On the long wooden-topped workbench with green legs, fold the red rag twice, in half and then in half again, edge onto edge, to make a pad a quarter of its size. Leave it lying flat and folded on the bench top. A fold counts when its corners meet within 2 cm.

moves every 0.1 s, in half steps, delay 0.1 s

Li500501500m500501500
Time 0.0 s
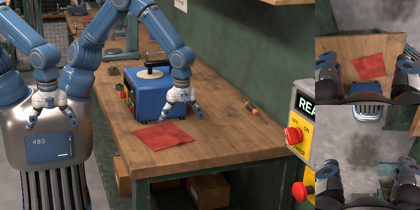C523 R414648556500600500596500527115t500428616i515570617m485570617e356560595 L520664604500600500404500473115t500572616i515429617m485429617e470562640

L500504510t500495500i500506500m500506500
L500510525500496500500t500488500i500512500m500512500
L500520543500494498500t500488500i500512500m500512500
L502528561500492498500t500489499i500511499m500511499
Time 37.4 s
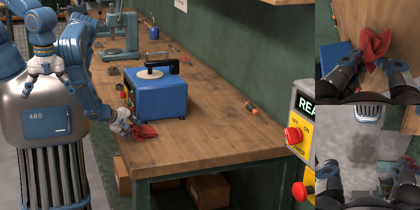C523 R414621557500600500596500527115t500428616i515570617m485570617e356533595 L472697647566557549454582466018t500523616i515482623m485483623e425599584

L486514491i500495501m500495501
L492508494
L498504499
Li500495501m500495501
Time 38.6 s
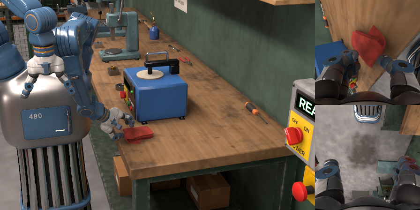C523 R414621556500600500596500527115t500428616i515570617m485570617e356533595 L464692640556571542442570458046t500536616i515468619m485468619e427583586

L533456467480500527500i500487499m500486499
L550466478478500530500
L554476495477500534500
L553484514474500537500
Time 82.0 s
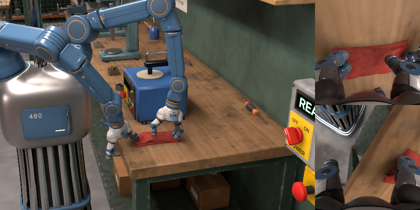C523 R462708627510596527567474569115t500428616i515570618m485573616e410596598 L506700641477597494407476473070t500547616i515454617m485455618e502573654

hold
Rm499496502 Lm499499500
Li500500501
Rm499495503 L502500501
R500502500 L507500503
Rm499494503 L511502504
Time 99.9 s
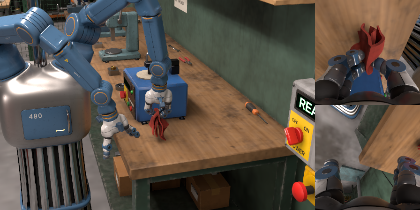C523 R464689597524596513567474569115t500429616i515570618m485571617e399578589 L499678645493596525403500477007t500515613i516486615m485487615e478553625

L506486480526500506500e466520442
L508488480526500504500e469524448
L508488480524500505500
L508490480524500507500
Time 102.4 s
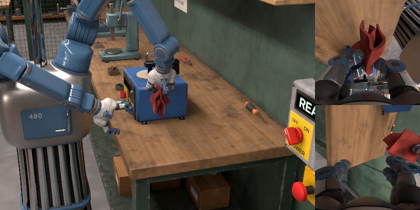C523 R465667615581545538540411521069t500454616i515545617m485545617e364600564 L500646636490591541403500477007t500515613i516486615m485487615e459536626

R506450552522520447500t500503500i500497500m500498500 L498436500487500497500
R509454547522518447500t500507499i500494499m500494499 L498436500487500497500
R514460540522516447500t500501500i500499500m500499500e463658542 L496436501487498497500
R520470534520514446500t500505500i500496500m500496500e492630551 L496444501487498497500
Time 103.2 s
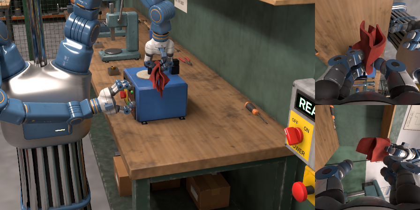C523 R472654630591467525468406491058t500459616i515540617m485540618e368641577 L499626636494597525403500477007t500515613i516486615m485487615e453522652

R524496521512498462500e601488546
R513498513507500476500e576480533
R505498505504500489500e537488518
hold
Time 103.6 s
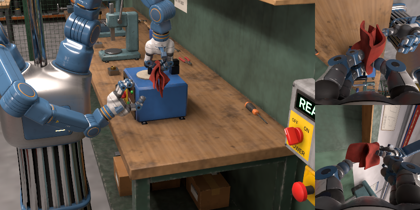C523 R477653634579443523445418484059t500458616i515541617m485540617e383638584 L499626636494597526403500477007t500515613i516486615m485487615e453522652

hold
hold
hold
R502498501
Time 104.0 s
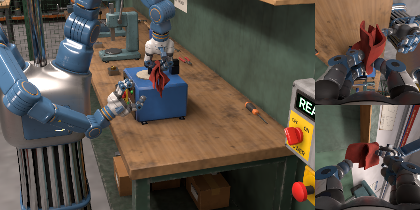C523 R477653634579443523445418484059t500458616i515541617m485540617e383638584 L499626636494596526403500477007t500515613i516486615m485487615e453522652

R506492499
R511486495e514482499
R518478496e527468500
R526472496e533460502
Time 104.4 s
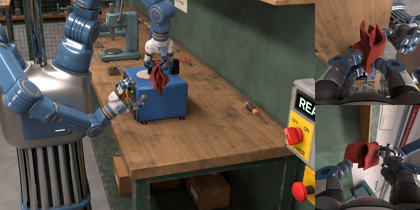C523 R478651633579443523445418484060t500458616i515541617m485540617e386634584 L499626636494596526403500477007t500515613i516486615m485487615e453522652

R531474499e537462508
R533476500e538464514
R534482504e540468519
R536486506e539472524
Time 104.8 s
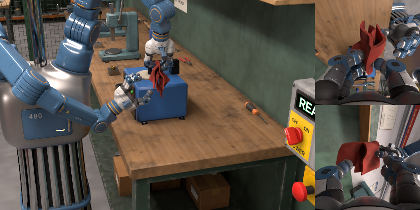C523 R485645633579443523445418484060t500458616i515541617m485540617e395626587 L499626636494596526403500477007t500515613i516486615m485487615e453522652

R537488510e537476526
R535486510e528484524
R524484507
R513484503500502500500
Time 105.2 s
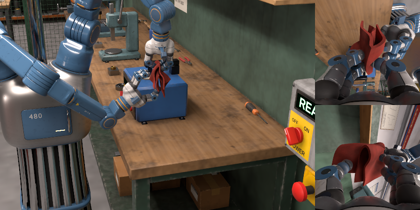C523 R493642635579443523445418484060t500458616i515541617m485540617e401622592 L499626636494596526403500477007t500515613i516486615m485487615e453522652

R504490501
hold
hold
hold
Rt500505500i500495500m500495500
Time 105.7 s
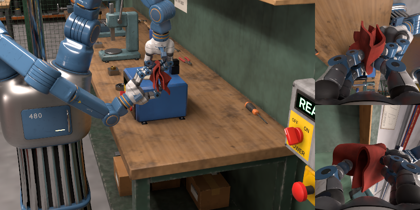C523 R494641635579443522445418484060t500458616i515541617m485540617e401622592 L499626636494596526403500477007t500515613i516486615m485487615e453522652

hold
R500498502
Rt500505500i500495500m500495500
Rt500505500i500495500m500495500
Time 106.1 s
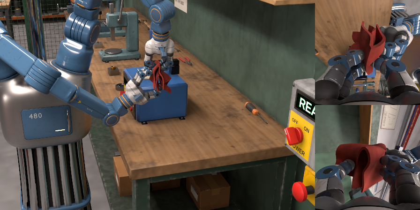C523 R494641635579443522445418484050t500463616i515536617m485536617e401622592 L499626636494596526403500477007t500515613i516486615m485487615e453522652

Ri500495500m500495500
Rt500504500i500495500m500495500
Rt500505500i500495500m500495500
Ri500495500m500495500
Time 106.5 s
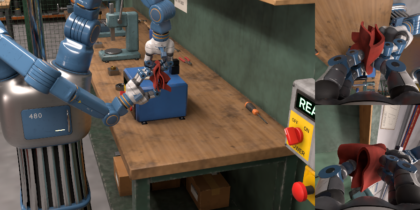C523 R494641635579443522445418484040t500468616i515531617m485531617e401622592 L499626636494596526403500477007t500515613i516486615m485487615e453522652

Rt500504500i500495500m500495500
Rt500505500i500495500m500495500
Ri500495500m500495500
Rt500505500i500495500m500495500
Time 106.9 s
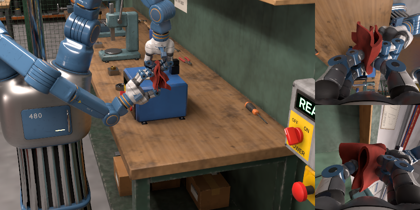C523 R494641635579443522445418484031t500473616i515526617m485526617e401622592 L499626636494596526403500477007t500515613i516486615m485487615e453522652

Rt500505500i500495500m500495500
Rt500505500i500495500m500495500
Rt500505500i500495500m500494500
Rt500505500i500495500m500494500
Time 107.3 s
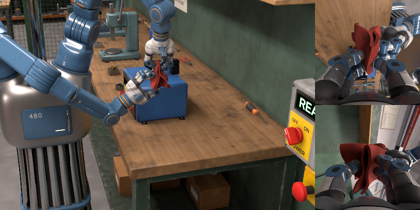C523 R494641635579443522445418484022t500477616i515521618m485522618e401622592 L499626636494596526403500477007t500515613i516486615m485487615e453522652

Rt500506500i500494500m500493499
Rt500506500i500494500m500492499
Rt500507499i500494499m501491499
Rt500506499i500492502m500492502
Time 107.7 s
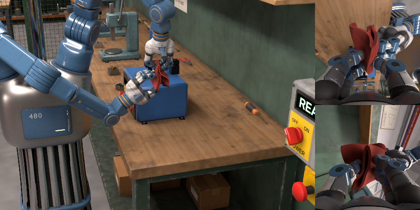C523 R494641635579443522445418484011t500482616i515516618m484516618e401622592 L499626636494596526403500477007t500515613i516486615m485487615e453522652

Rt500506499i500492501m500492501
Rt500506499i500492500m500491499
Rt500505500i500492498
hold
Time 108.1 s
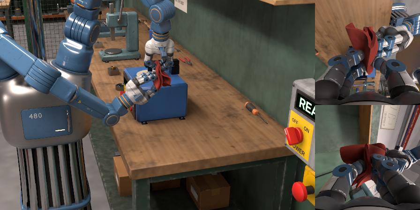C523 R494641635579443522445418484003t500486617i515512621m485511621e401622592 L499626636494596526403500477007t500515613i515485615m485487615e453522652

Rt500501499m500494498
Ri501498499
Rt500508496i501494498m500495498
Rt500513493i501491496m500492496
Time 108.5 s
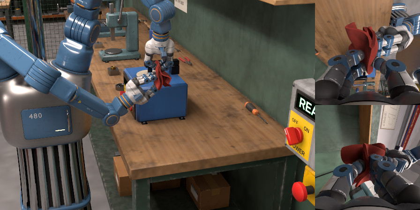C523 R494641635579443522445418484003t500485618i515510620m484510620e401622592 L499626636494596526403500477007t500515613i515485615m485487615e453522652

Rt500517490i500488494m500489494
R500498500
R500496500
R500496500
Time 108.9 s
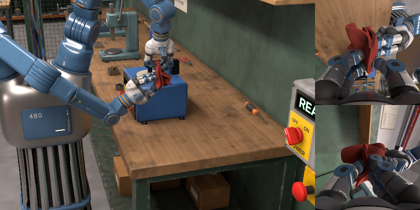C523 R494640635579443522445418484000t500486617i514509620m484508620e401622592 L499626636494596526403500477007t500515613i516485615m485487615e453522652

R500496500
R498494500
R498494500
R500494500
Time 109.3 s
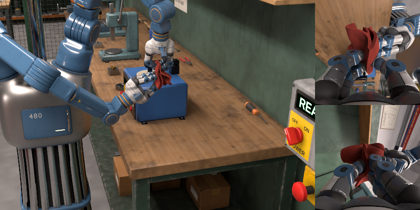C523 R494639635579443522445418484000t500486617i514509620m484508619e401621591 L499626636494596526403500477007t500515613i516485615m485487615e453522652

R500494500
R498494500
R496494499
R496494499
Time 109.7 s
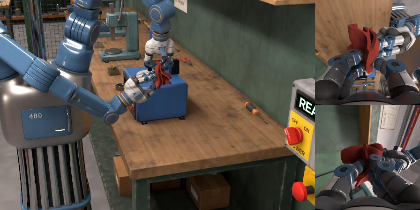C523 R493639635579443522445418484000t500486617i514509620m484508619e400620590 L499625636494597526403500477006t500515613i516486614m485487615e453522652

R496496499
R498498499
R498498499
R496498499
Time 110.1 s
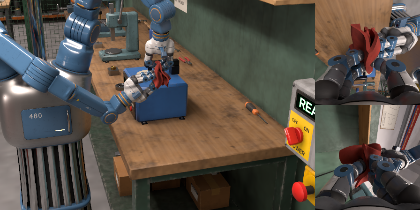C523 R493638634579443522445418484000t500486617i514509620m484508619e400620590 L499625636494597525403500477006t500515613i516486614m485487615e453522652

hold
hold
R500498500
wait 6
Lt500509503i499493503m500494502
Li499495500m500496500
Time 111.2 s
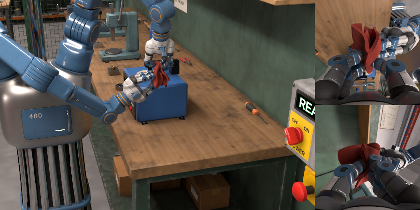C523 R492638634579443522445418484000t500486617i514509620m484508619e400620589 L499625636494597526403500477008t500516613i516485615m485486615e453522652

Li499495500m500496500
Li500495500m500496500
Li500494501m500495501
Li500493502m500494501
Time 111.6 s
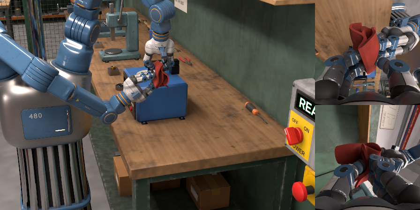C523 R492638634579443522445418484000t500486617i514508620m484508620e400620589 L499626636494596526403500477021t500523615i515479615m485481615e453522652

Li500493501m500494501
Li500493501m500494501
Li500493501m500494501
Li500493501m500493501
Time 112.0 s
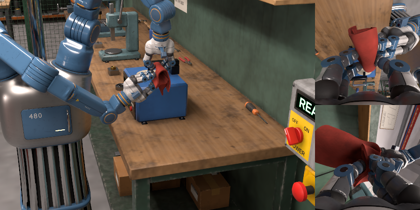C523 R492638634579443522445418484000t500486617i514508620m484508620e400620589 L499626636494596526403500477028t500524616i515472617m485475616e453522652

Li500493501m500493501
Li500493501m500493501
Li500493500m500493500
L500496500i500493500m500493500
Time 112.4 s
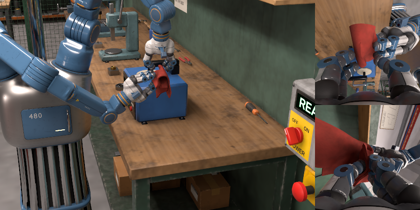C523 R492638634579443522445418484000t500486617i514508620m484508620e400620589 L499626636494596526403500477035t500524616i515464618m485468617e453522652

L502482501i500494499m500493500
R498500500 L509466502i500494499m500493500
R494504501497500507500 L520450499500498500500i500496500m500493500
R491510498495500515500 L536446496502496501500i500497500m500494500
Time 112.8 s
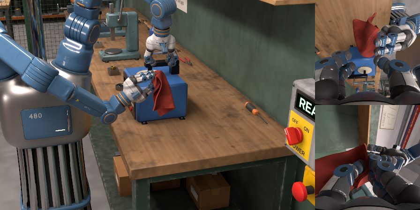C523 R492639634580445523447417485000t500486617i514508620m484508620e399619589 L502619636494597525403500476042t500524616i515458617m485461617e453521658

R491514496493500522500 L549468482504492501500
R490516494492500529500 L559496470509490502500
R493514496491500533500 L565512460509488502500
R498514499492500535500 L566518456509488502500
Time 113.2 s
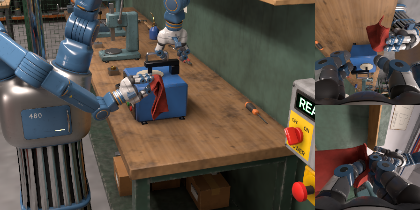C523 R490642633590463525465407490000t500486617i514508620m484508619e396611583 L514616630490595530405500469044t500524616i515457617m485457617e456527640

R501510504490498535500 L555530454509488502500
R499508502490498535500 L542546451507488503500
R498508500490500535500 L530558452507490503500
R500508500490500535500 L521566458507492503500
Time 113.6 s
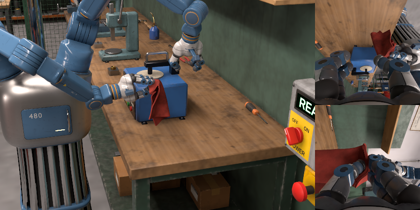C523 R489644633596490527491400497000t500486618i514508619m484507619e394598580 L524625619485592535408500461044t500524616i515457617m485457617e466542623

R500506502490500535500 L515574468507494503500
R500506502490500535500 L511578477504494501500
R500506502490500535500 L506578484502494501500
R500508502490500535500 L502580489
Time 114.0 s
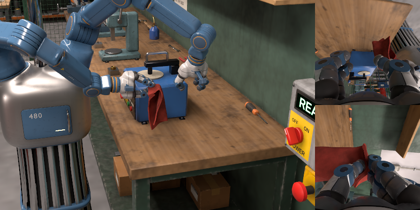C523 R490646633595518527517402505000t500486618i514507619m484507619e395583583 L527642613481590538410500457044t500524616i515457617m485457617e472556614

R500508502490500535500 L501582496
R502508501490500535500 L501580498e511552477
R502508501490500535500 L501568498e508546482
R502508501490500537500 L500552498
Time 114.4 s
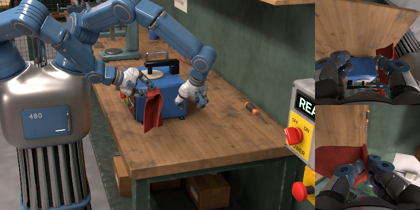C523 R490648634586544525542410512000t500485618i514507619m484506619e398568592 L527659612481590538410499456044t500524616i515457617m485457617e475568610

R502506501490500537500 L499530502
R505508503490500535500
R503506503490500529500
R502504501493500522500 L500498500
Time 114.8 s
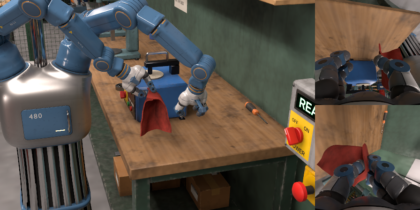C523 R491650634572566521563425518000t500485618i514507619m484506619e401558605 L527663612481591538410500456044t500524616i515457617m485457617e476570609

R502502500495500514500
hold
hold
hold
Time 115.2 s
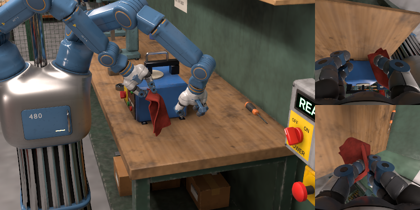C523 R491650634568571520568429520000t500485618i514507619m484506619e402556609 L527663612481591538410500456044t500524616i515457617m485457617e476570609

hold
hold
hold
hold
